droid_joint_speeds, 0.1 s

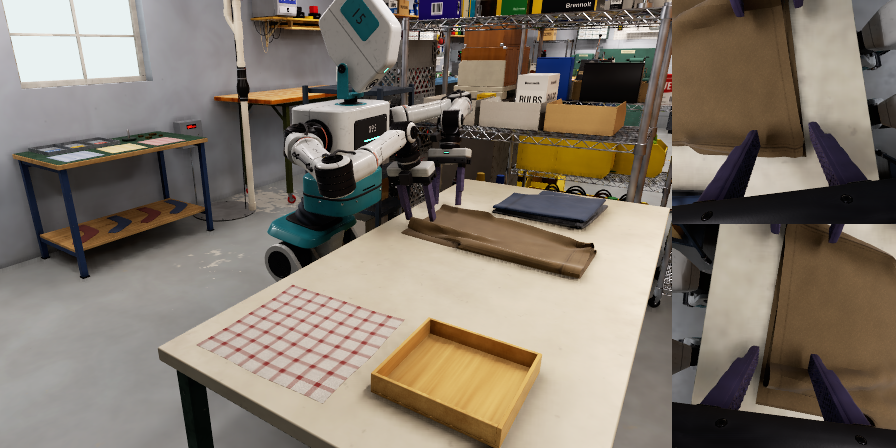R joints 83 41 -75 131 -94 86 1, 352 -72 41, 13 25 -96, 99 -5 12, 65. L joints 105 50 -99 129 -84 70 -14, 365 106 40, 10 -26 -96, -99 5 -12, 65. Torso joints 230. Base. Camera 881 -1313 499, -52 78 -34, 84 55 -2

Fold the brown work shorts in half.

[-0.06, -0.01, -0.04, 0.01, -0.09, -0.03, 0.01, 0.49, -0.05, -0.01, -0.03, -0.02, -0.06, -0.03, 0.00, 0.49, 0.000, 0.000, 0.000, 0.00]
